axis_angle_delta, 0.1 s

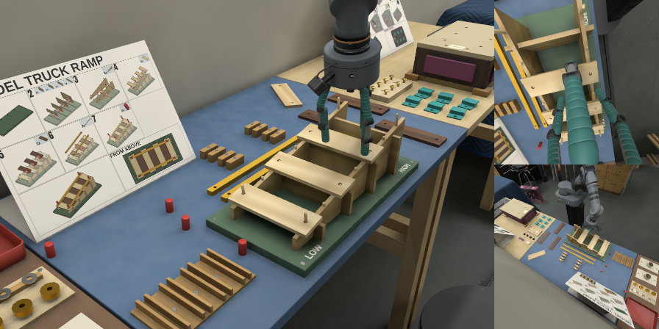R 338 412 119, 0 -20 -98, -86 -49 10, 87. Base. Camera -75 1241 572, 55 -67 -50, -77 -64 0

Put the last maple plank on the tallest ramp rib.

position: 0.1 0.1 3.7; rotation: 0.75 -0.61 -0.26 0.1; gripper: 4.7
base: 0.0 0.0 0.0
